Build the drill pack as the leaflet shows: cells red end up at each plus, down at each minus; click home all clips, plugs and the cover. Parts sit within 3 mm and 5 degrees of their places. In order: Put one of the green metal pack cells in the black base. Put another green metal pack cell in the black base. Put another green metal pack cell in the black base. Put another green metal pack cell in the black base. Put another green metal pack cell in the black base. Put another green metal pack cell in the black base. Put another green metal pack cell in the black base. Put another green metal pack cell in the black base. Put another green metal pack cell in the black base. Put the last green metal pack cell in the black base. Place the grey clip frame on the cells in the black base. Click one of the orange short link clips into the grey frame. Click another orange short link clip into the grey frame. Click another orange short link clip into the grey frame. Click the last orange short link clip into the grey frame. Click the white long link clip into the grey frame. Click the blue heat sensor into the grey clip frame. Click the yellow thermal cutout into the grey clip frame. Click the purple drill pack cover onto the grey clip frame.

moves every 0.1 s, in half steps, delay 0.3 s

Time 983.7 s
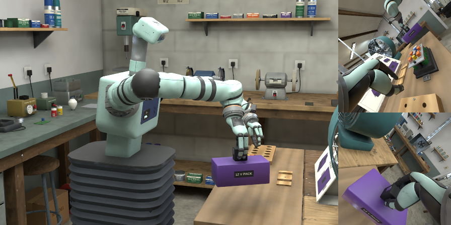C510 R556593580501600499512499401022t513519605i518553605m504554605e484539574 L591615689511588454479547586008t513476604i513446605m506464562e556567794

R514496568500470500500
R513496570502470501500t505528490
R513494570502470501500
R514494568501470498500
R514496568501470498500
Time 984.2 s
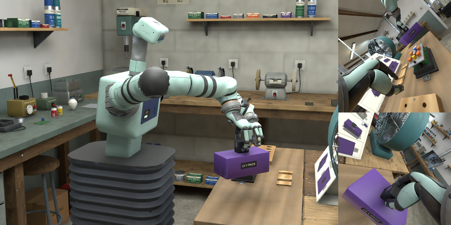C510 R561593599500600500540500409022t513519605i518553605m504554605e490538577 L591615689511588454479547586008t513476604i513446605m506464562e556567794

R516496566500470500500e532512517
R516496566502470501500
R514496568502470501500
R512494567501470498500
R514496568501468498500
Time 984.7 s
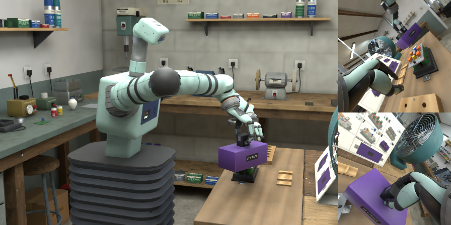C510 R565593618500600500565500424022t514519605i518553605m504554605e497538582 L591615689511588454479547586008t513476604i513446605m506464562e556567794

R514496568500470500500
R514496566502470501500
R517496564503470499500
R514498559501472498500
R510500552500478500500
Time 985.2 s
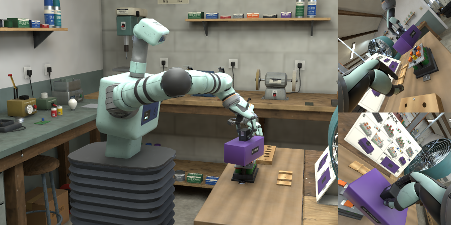C510 R570592637500600500584500446022t515519605i518553605m504554605e506539588 L591615689511588454479547586008t513476604i513446605m506464562e556567795

R507502542502482501500
R506504532503486499500
R503506516
R500506506
R499506504
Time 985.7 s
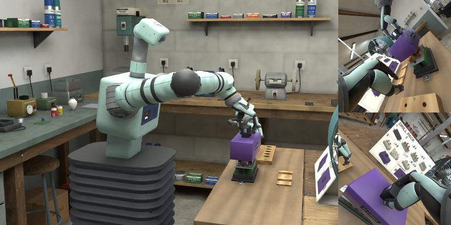C510 R574593652500600500594500466022t515519605i518553605m504554605e513541595 L591615690511588454479547586008t513476604i513446605m506464562e556567795

R497506501t502528490
R497502501
hold
hold
hold
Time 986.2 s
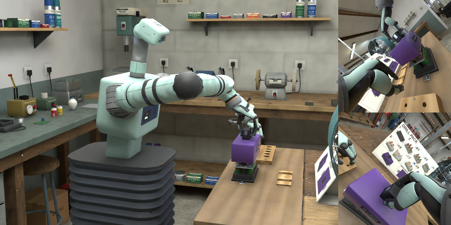C510 R575596654500600501595500468022t514519605i518553605m504554605e515543596 L591615690511588454479547586008t513476604i513446605m506464562e556567795

hold
hold
R497496497
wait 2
R496496499
hold
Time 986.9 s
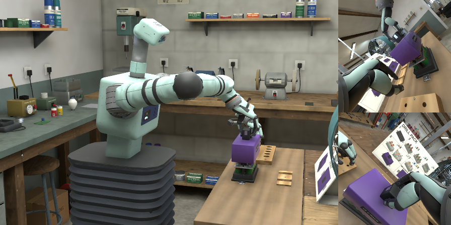C510 R575596653500600501595500468022t514519605i518553605m504554605e515543596 L591615690511588454479547586008t513476604i513446605m506464562e556567795

R496498499498498499500
R496504499496496501500
R497510497496494501500
R499510497e503516499
R498508499e504514501
R496506499498500499500e504508501
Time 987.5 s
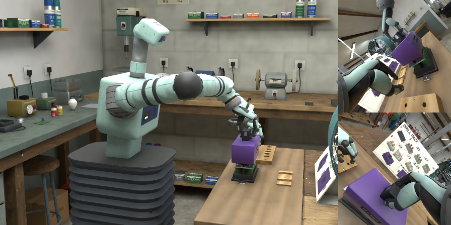C510 R574597653500600499595500470022t514519605i518553605m504554605e515543596 L591615690511588454479547586008t513476604i513446605m506464562e556567795

R496506499
R498500499
hold
hold
hold
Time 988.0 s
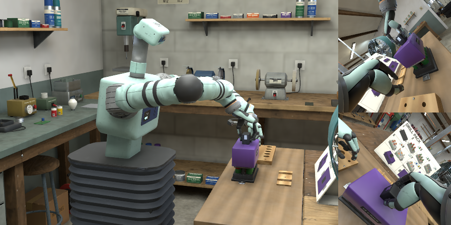C510 R574600653500600497596499471022t514519605i518553605m504554605e515545596 L591615690511588454479547586008t513476604i513446605m506464562e556567795

hold
R497498501
hold
R497500501
R497500501
R498502499
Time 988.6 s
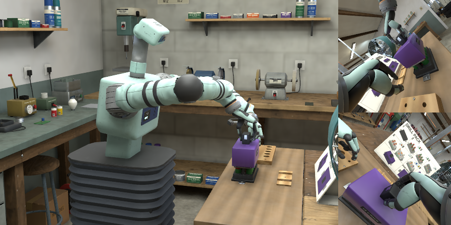C510 R574600653500600497596499471022t514519605i518553605m504554605e515545596 L591615689511588454479547586008t513476604i513446605m506464562e556567795

R498504499
R498506499
R496506499
hold
hold
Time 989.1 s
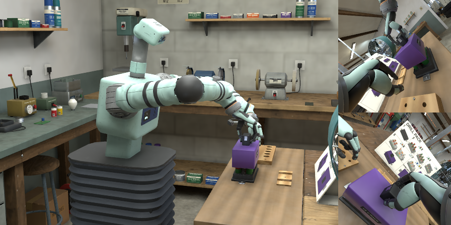C510 R574601653500600497596499471022t514519605i518553605m504554605e516546596 L591615690511588454479547586008t513476604i513446605m506464562e556567795

hold
R498502499
R498508499
R498510499
R497510501t501528491i498481493m500491496
R496510501
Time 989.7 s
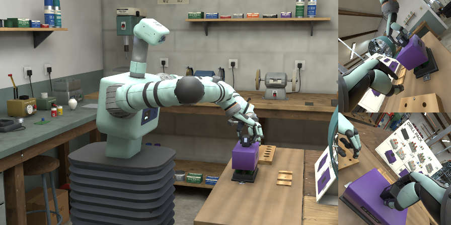C510 R574603653500600497596499471022t514519605i518553605m504554605e516547596 L591615690511588454479547586008t513476604i513446605m506464562e556567795

R496510499
R497506497
R497502497
R498502499
R498502499
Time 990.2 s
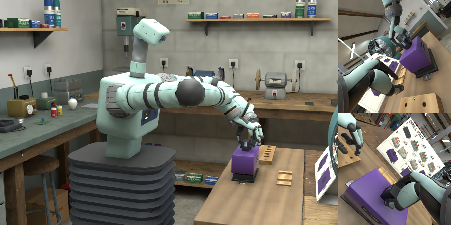C510 R574607654500600497596499471022t513519605i516553606m504554605e517549596 L591615690511588454479547586008t513476604i513446605m506464562e556567795

R498502499
R498502499
hold
hold
hold
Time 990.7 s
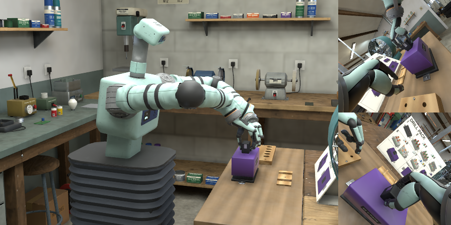C510 R575609653500600497596499471022t513519605i516553606m504554605e517550596 L591615690511588454479547586008t513476604i513446605m506464562e556567795

R496498499
R496502499
R496504499
R498504499
R498504499
R498504499500502500500
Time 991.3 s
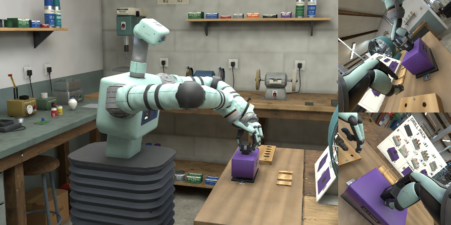C510 R574610653500600497596499471022t513519605i516553606m504554605e517550596 L591615690511588454479547586008t513476604i513446605m506464562e556567795

R496504499
R496502499
hold
hold
R496502499t502529490i501480492
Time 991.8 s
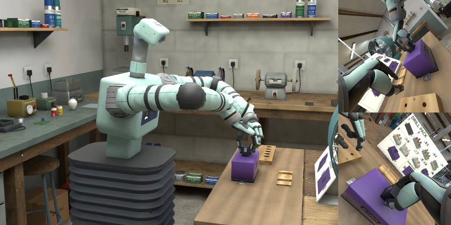C510 R574612653500600497595499470022t513519605i516553606m504554605e517552597 L591615690511588454479547586008t513476604i513446605m506464562e556567795

R498504499
R496504499500498500500
R497506497
R497508497
R496510499
hold
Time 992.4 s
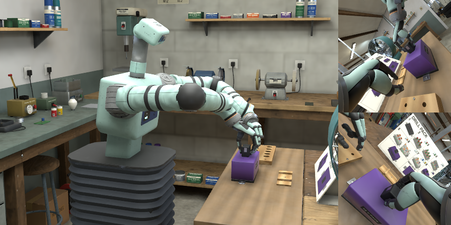C510 R575612654500600497596499471022t513519605i516553606m504554605e517552597 L591615690511588454479547586008t513476604i513446605m506464562e556567795

R495512496
hold
hold
R497510497
R497508497
